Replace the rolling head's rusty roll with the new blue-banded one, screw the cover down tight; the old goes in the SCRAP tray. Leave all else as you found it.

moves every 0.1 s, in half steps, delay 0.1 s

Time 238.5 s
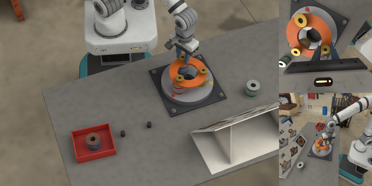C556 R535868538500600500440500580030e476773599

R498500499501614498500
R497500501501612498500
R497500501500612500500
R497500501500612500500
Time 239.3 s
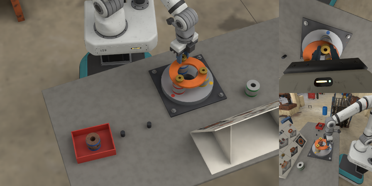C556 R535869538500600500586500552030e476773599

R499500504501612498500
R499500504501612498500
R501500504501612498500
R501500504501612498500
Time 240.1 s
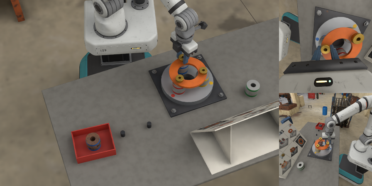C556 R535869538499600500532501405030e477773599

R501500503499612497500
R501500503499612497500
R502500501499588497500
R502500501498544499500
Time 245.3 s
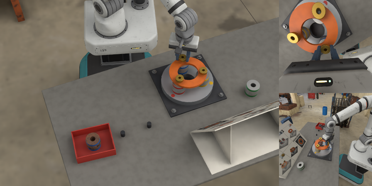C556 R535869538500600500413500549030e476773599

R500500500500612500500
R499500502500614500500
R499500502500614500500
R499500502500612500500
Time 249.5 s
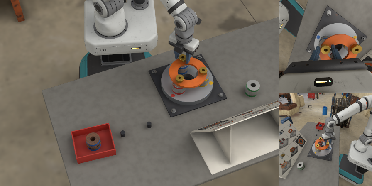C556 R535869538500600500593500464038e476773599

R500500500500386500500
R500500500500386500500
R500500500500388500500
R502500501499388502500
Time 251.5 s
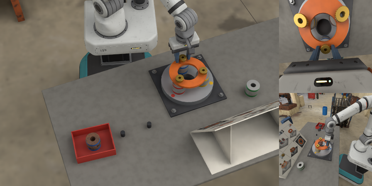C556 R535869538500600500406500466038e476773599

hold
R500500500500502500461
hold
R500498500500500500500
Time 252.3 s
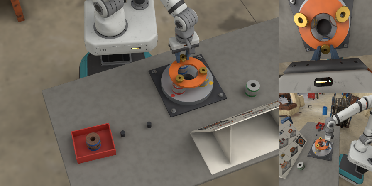C556 R535869538500600500406500466030e476773599

R500500500500546500500
R500500500500588500500
R500500500500608500500
R500500500500612500500
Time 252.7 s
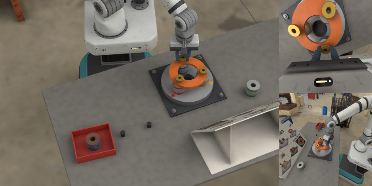C556 R535869538500600500402500519030e476773599

R500500500501612498500
R500500500501612498500
R500500500500612500500
R499500502500614500500
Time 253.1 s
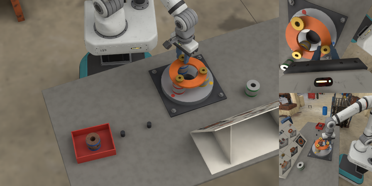C556 R535869538500600500448500586030e477773599

R499500502500614500500
R499500502500612500500
R499500502500612500500
R499500502498612499500
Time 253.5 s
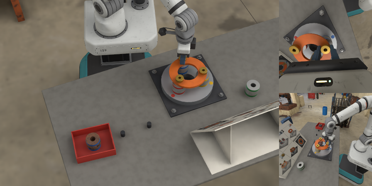C556 R535869538500600500529500596030e477773599

R499500502498612499500
R499500502500612500500
R499500502501612498500
R499500502501614498500
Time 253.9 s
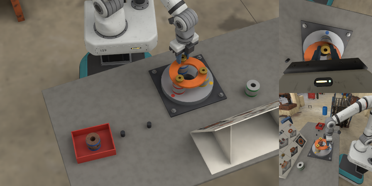C556 R535869538500600500594500533030e476773599

R499500502501614498500
R499500502501612498500
R499500502501612498500
R501500503501612498500
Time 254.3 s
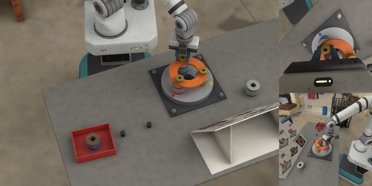C556 R535869538499600500592501461030e477773599

R501500503501612498500
R501500503499612497500
R501500503499614497500
R501500503499614497500
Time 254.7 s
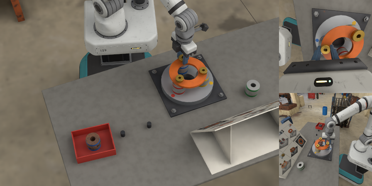C556 R535869538499600500533500405030e477773599

R501500503501612498500
R501500503500604500500
R501500503500566500500
R502500501500524500500
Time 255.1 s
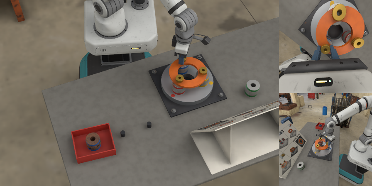C556 R535869538500600500464500407030e477773599

hold
hold
R502500501500500500514
R502500501500500500509
hold
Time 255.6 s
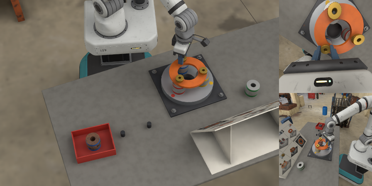C556 R535869538500600500462500407034e477773599

hold
R500498500500474500500
R500498500500430500500
R500500500500398500500
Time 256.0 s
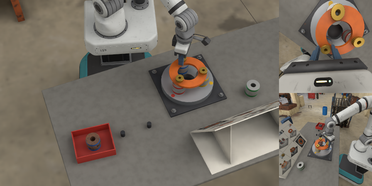C556 R535869538500600500485500401039e477773599

R498500499500388500500
R498500499500388500500
R500500500500388500500
R499500502500388500500
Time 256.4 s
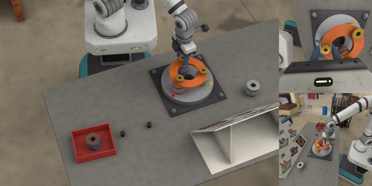C556 R535869538500600500563500423039e476773599

R499500502500388500500
R500498500500388500500
R500500500500388500500
R500500500499388502500
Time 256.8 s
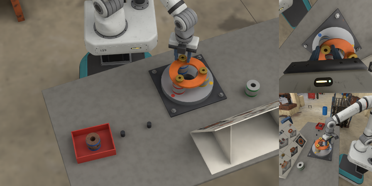C556 R535869538500600500600500505039e476773599

R500500500499388502500
R500500500500386500500
R500500500500388500500
R500498500500388500500
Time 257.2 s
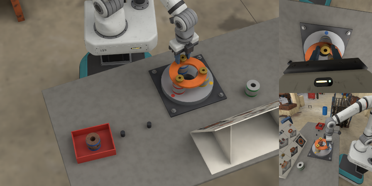C556 R535869538500600500571500571039e476773599

R500500500499388502500
R500500500499388502500
R500500500500388500500
R500498500500388500500
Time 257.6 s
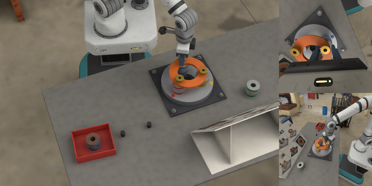C556 R535869538500600500495500600039e476773599

R500500500500388500500
R500500500500386500500
R500500500500386500500
R500498500500388500500
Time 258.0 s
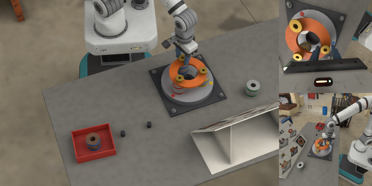C556 R535869538500600501416500554039e476773599

R500500500498388499500
R500500500498388499500
R499500502499388502500
R500500500499412502500
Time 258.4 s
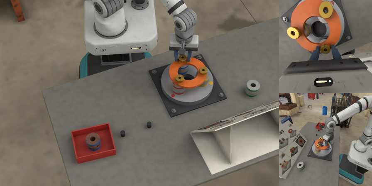C556 R535869538500600500401500484039e476773599

R500500500500456500500
hold
hold
hold
R500500500500500500461
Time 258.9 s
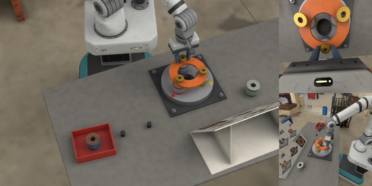C556 R535869538500600500406500465039e476773599

hold
hold
hold
hold
hold
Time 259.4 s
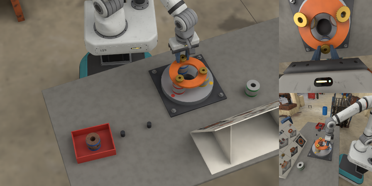C556 R535869538500600500406500465029e476773599

R500498500500526500500
R500498500500570500500
R500498500500602500500
R500498500500612500500
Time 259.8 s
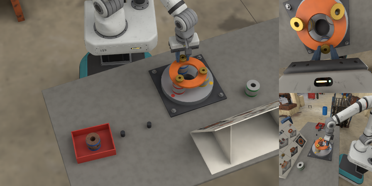C556 R535869538500600500400500509029e476773599

R500498500501612498500
R500498500501612498500
R500498500501612498500
R498498499500612500500
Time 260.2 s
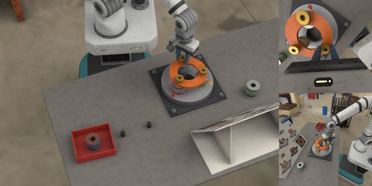C556 R535870538500600500432500573029e477773599

R498498499498612499500
R497498501498614499500
R497498501498614499500
R497498501498612499500
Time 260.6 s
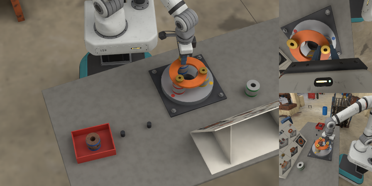C556 R535870538500600500509500600029e477773599

R497498501498612499500
R499498502498612499500
R499498502500612500500
R499498504500612500500
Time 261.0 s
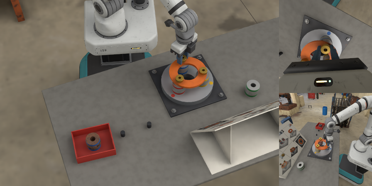C556 R535870538500600500580500560029e477773598

R499498504500614500500
R499498504500614500500
R499498504498612499500
R501498504498612499500
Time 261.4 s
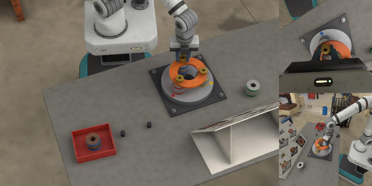C556 R535870538500600500598501481029e477773599

R501498503501612498500
R501498503501612498500
R501498503501612498500
R501498503499614497500
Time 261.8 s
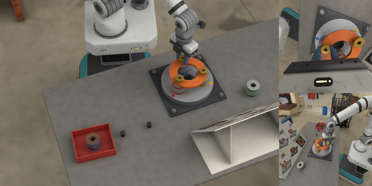C556 R535870538499600500552501415029e477773599

R501498503499616497500
R499498502500616500500
R499500502500590500500
R499500502500544500500
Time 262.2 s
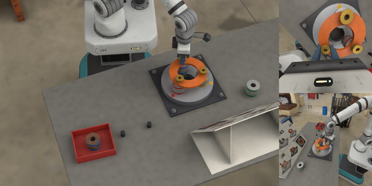C556 R535870538500600500469500405031e477773599

hold
R499500502500504500500
hold
hold
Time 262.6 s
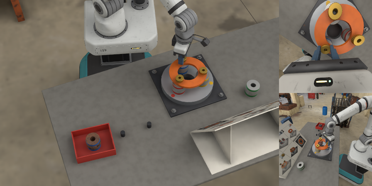C556 R535870538500600500464500407030e476773599

R499500502500502500540
R499500502500502500540
R499500502500502500540
R500500500500500500539
hold
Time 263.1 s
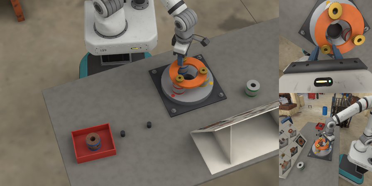C556 R535870538500600500463500407054e476773599

hold
hold
hold
R500486500
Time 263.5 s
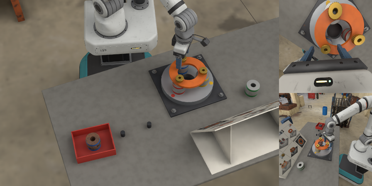C556 R535870538500600500463500407079e476773599

R500466500
R496444494497502495500
R488428485492502485500
R477430473487502475500
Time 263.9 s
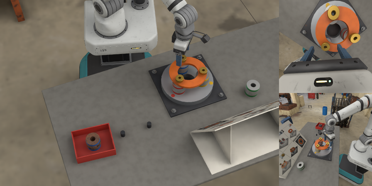C556 R535861537503600499462500407079e472771603

R468446464482502465500
R465464459482502458500
R463468458481502458500
R463470458479502457500
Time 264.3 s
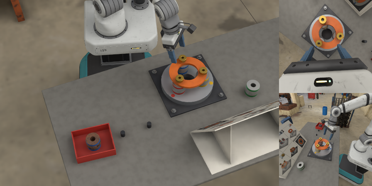C556 R528850530530595487461500408079e461769612

R463470458479502457500
R462468457481502458500
R462468457481502458500
R464472463483502463500
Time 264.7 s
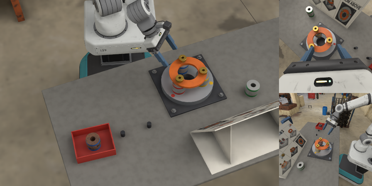C556 R521844520558577475460500408079e456768618

R472476471487502470500
R483484482490500480500
R494492492
hold
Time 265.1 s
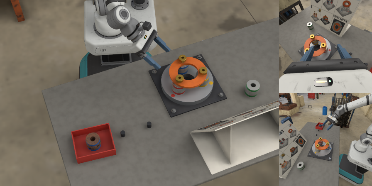C556 R516839515572561468459500409079e456768618

hold
hold
hold
hold
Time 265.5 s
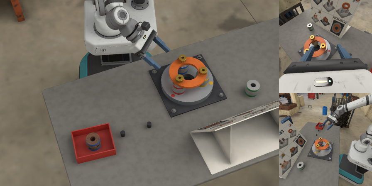C556 R516839515572562468459500409079e456768618

hold
hold
hold
hold
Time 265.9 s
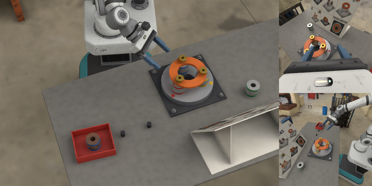C556 R516839515572562468459500409079e456768618

hold
hold
hold
hold
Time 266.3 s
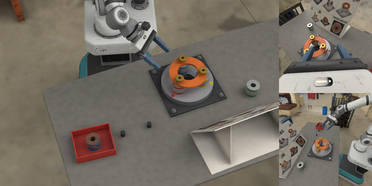C556 R516839515572562468459500409079e456768618

done
